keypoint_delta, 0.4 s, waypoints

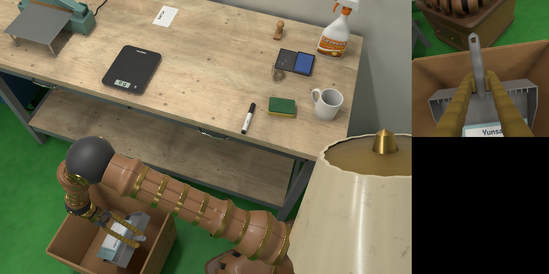R -296 1569 423, 64 73 -25, -37 1 -93, 17. Camera 1979, 0 86 52, 100 0 0

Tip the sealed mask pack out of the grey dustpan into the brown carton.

R494517502503492481515492513
